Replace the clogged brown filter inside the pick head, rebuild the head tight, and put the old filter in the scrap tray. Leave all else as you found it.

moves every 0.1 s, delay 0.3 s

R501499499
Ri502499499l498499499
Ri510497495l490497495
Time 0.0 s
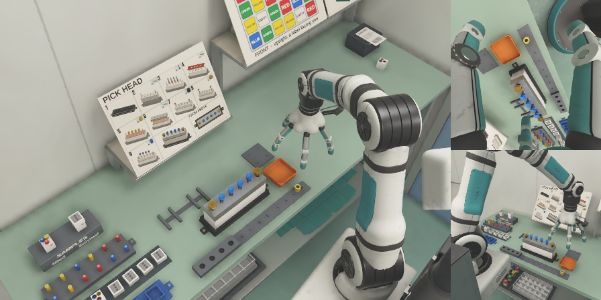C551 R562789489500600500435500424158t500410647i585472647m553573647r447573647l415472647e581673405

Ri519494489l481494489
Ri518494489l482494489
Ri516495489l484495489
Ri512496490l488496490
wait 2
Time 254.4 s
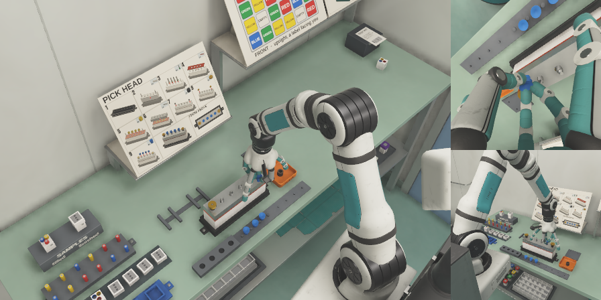C551 R526816479500600500433500574010t500488645i592470644m507512645r493511645l411471645e563682416

R496501503
Rt500518488i499501500m492485490
hold
hold
R501505499
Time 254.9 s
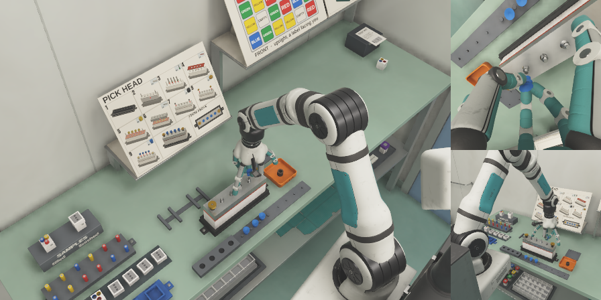C551 R521816482500600500433500574010t500488645i590470645m507512645r493511645l411471645e560684418

R501510499
R501511499m493485490r508485490
R501508500
R501505500
R501503499
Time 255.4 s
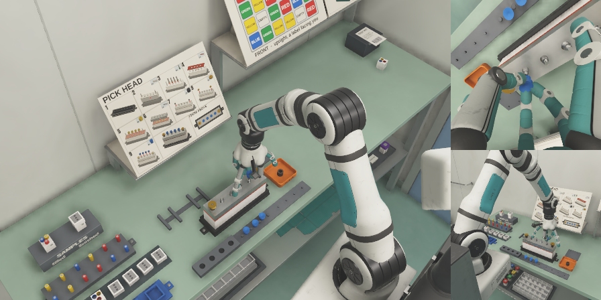C551 R521820482500600500433500574011t500487645i589471645m507512645r493511645l411471645e559685420

R501502499
hold
hold
Rt500521486m492483489r508483489
hold
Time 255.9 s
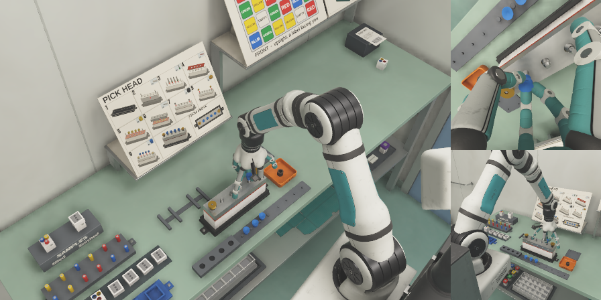C551 R521822482500600500433500574014t500485646i589471645m508513646r492512646l411471645e559686421

R501502499
R501505499
R501507500
R501508500
R501510499m493482489r508483489
R501511499
Rm490485489r511485489
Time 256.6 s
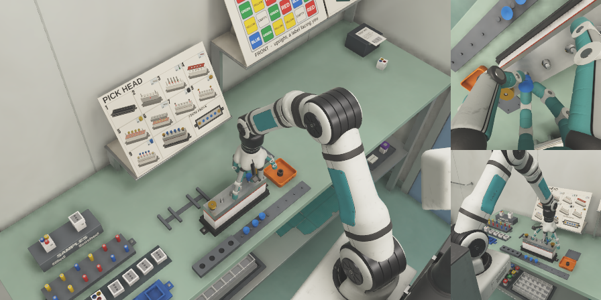C551 R521823482500600500433500574014t500485646i589471645m508513646r492512646l411471645e558687422

Rt500517490m492489492r509489492
R501498500t500503498m496499498r503498498
R501494499t500496502m499503501r500502501
R501493499t500495502r500502501
R501493499m500502500r500502500
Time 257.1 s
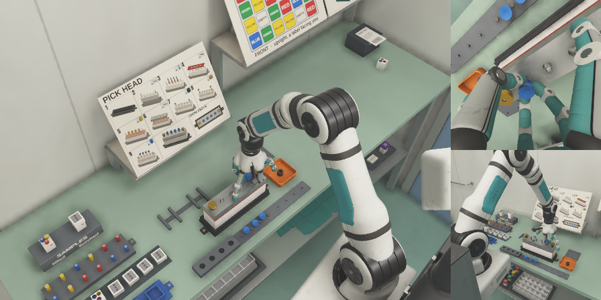C551 R521826482500600500433500574010t500488644i589471645m509510645r492510645l411471645e558688423

Rt500498500m501502500r500502500
Rt500497499m502503499r498503499
Rt500493500i508497496m504506500r496506500l492498496
R501498500t500493500i513496492r495507500l487496493
Rt500496501i513496492m503504501r496505501l487496492
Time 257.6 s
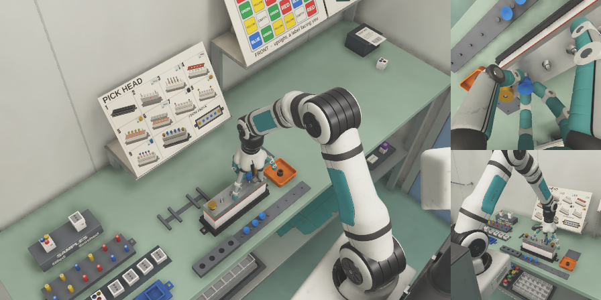C551 R521824482500600500433500574018t500482646i589471645m510514646r490513646l411471645e558687422

Ri513496491m502502501l485495490
R501493499i509497493l488496491
R502482498i507497494l491497493
R506473490i505498496l495499496
R514470477i505498496
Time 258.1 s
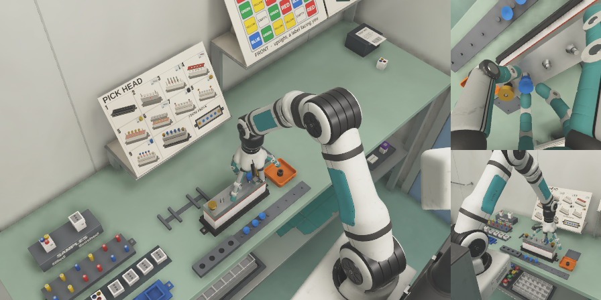C551 R521823482500600500433500574032t500476647i604466636m514519646r486520646l394466635e559686421

R519481467
R522504463
R520526466
R515540474
R511546482
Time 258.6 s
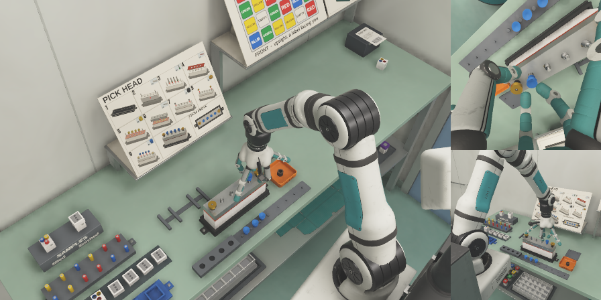C551 R528812471500600500433500574033t500476647i612464629m514520646r485520646l388464630e566677409

R507549489l499499499
R505544493
R503533496
R502520498
R501508499
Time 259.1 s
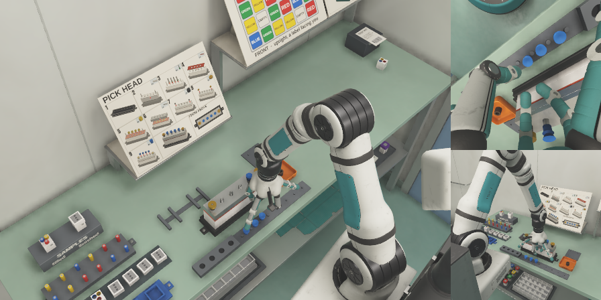C551 R534836461500600500433501574033t500476647i612463629m514520646r485520646l388464630e559685420

hold
hold
R498499500
R495499500
R496499500
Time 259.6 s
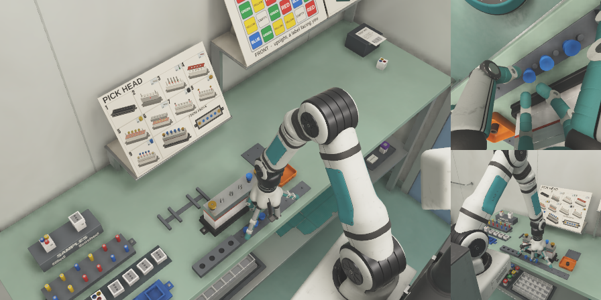C551 R534843460500600500433500574033t500476647i612463629m514520646r485520646l387463629e557688423

hold
hold
R501504499
R501509499
R501510500
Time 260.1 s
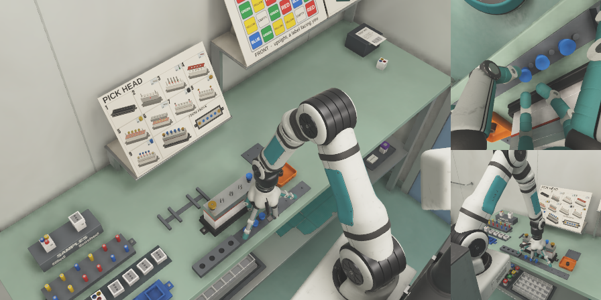C551 R532843460500600500433500574033t500476647i612463629m514520646r485520646l387463629e556688423

R501509500t500502500m500499501r501499501
R501507500t500506500m497496501r503497501
R501505500t500509500m495494500r505494500
Rt500506500m494491500r506491500
Rt500506499m496495499r504495499
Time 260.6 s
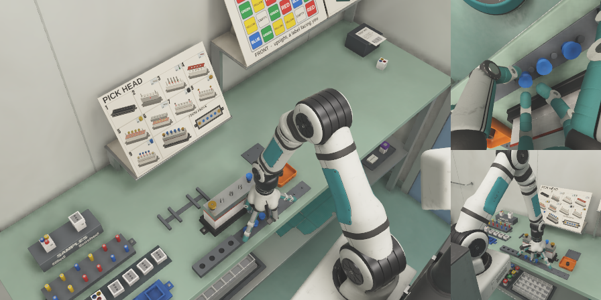C551 R533848460500600500433500574032t500477647i612463629m514519647r486520647l387463629e554692426

Rt500501499m499499499r501499499
Rt500511494i498501502m495494495r505494495l502501501
Rt500518489i495502504m491488491r509487491l504502504
Rt500523485i494502505m488483487r512483487l506502505
R500498499i494502505l506502505
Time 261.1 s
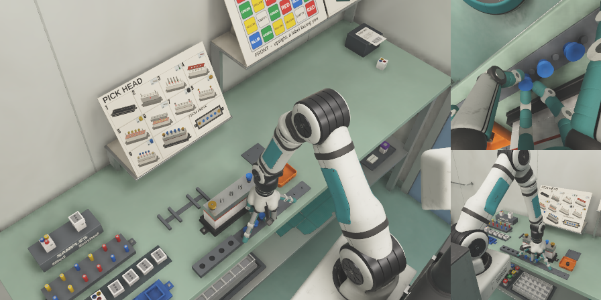C551 R533849460500600500433500574018t500483647i612463629m510514647r490514647l387463629e554692426

R500493499i494502505l506502505
R501485500t500519487i494502505m490485489r511485489l506502505
R500474501i494502504l506502504
R498465503i494502504r510486490l506502504
R494458506i493502504l506502504
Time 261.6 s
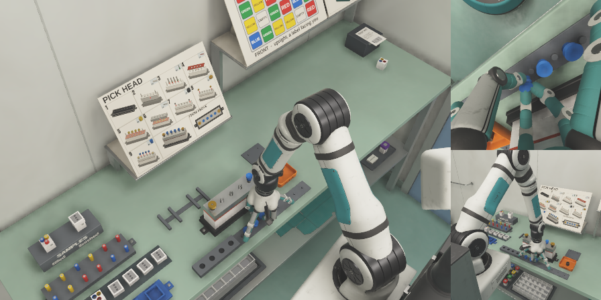C551 R532847460500600500433500574011t500488645i605466636m508511645r492512645l395466636e555690425

R489454510i493502504l507502504
R481456516i493502504
R476462521i494502503
R474473523i495502503l504501502
R475483522
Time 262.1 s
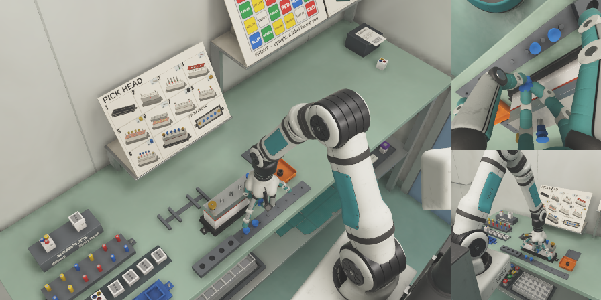C551 R528826464500600500433500574011t500488645i595469642m508511645r492512645l404469642e562680413

R481493517m491485490l504501502
R488498511
R494500506
R497501503
hold
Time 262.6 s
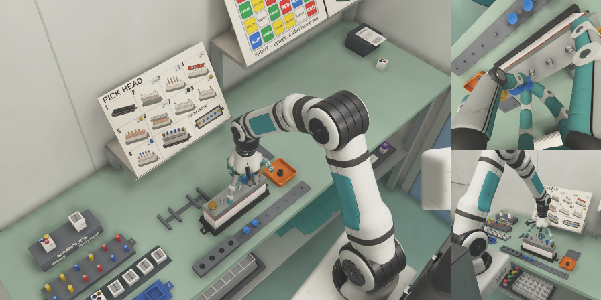C551 R516816474501600500433501574011t500488645i589471645m508511645r492511645l409470645e558683415

hold
R501499500
hold
R501500500
R500505499
R500509498
R500509498
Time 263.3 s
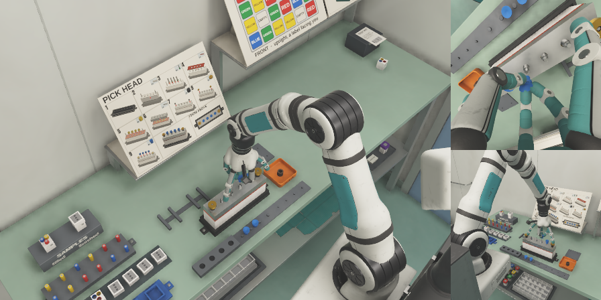C551 R514816476500600500433500574011t500488645i589471645m508511645r492511645l410471645e557683416

R500508499
R501506500
R501503500
R501501500
hold
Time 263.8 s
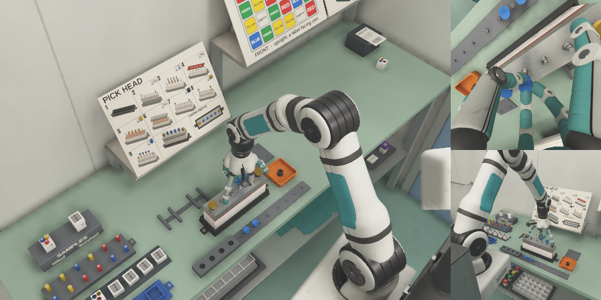C551 R514821475500600500433500574013t500487645i589471645m508512646r491512645l410471645e556685418

hold
hold
R501502499
R501505499
R501507500
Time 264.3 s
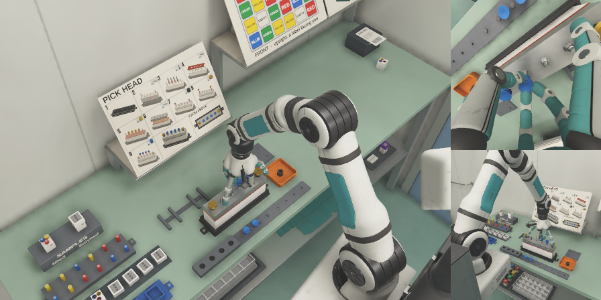C551 R514822475500600500433500574015t500485646i589471645m509513646r491513646l410471645e555686418

R501508500
R502510499
R502511499
R502512499t500522486m489484489r511484489
R501511499t500517490m491488492r509488492
